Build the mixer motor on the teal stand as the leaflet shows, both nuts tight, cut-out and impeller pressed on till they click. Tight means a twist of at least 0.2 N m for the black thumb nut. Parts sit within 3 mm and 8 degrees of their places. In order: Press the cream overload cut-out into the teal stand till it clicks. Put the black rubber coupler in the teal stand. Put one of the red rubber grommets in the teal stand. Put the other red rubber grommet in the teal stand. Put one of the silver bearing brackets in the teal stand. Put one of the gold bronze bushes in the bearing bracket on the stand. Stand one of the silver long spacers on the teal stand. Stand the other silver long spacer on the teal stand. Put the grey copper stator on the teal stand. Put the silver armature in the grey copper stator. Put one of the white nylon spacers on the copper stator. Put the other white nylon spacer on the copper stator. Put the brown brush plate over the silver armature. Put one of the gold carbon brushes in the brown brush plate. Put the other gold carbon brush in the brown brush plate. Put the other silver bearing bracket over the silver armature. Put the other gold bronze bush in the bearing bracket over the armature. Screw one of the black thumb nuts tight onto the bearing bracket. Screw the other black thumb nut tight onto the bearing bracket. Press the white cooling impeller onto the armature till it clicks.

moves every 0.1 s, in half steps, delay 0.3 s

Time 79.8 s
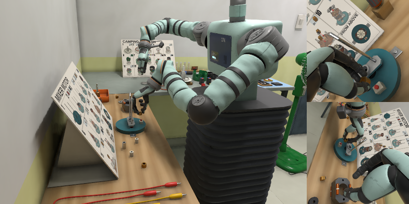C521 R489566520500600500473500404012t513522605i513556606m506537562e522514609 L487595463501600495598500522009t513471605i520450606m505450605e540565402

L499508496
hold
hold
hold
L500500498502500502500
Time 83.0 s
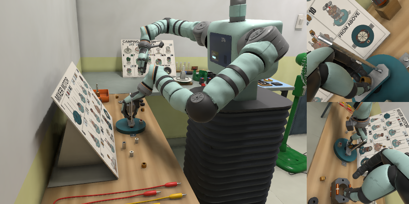C521 R489566520500600500473500404012t513522605i513556606m506537562e522514609 L479600461500600496598501522009t513471605i520450606m505450605e538563402

L498498500
L498498498
L499498496
L503500497
L504500499
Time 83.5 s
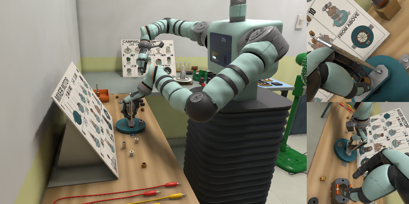C521 R489566520500600500473500404012t513522605i513556606m506537562e522514609 L479600461500600496598501522009t512471605i520450606m505450605e538563402

hold
hold
L502500498
hold
hold
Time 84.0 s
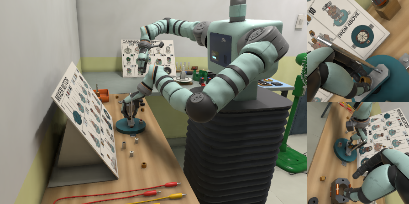C521 R489566520500600500473500404012t513522605i513556606m506537562e522514609 L479600461500600496598501522009t512471605i520450606m505450605e538563402

L502494500
L502490500
hold
L502494498
hold
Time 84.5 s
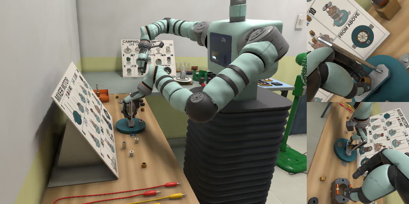C521 R489567520500600500473500404012t513522605i513556606m506537562e522514609 L479600461500600496598501522009t512471605i520450606m505450605e538563402

hold
hold
L502498500
Lt502491497i500504498
L502500498
L502502498
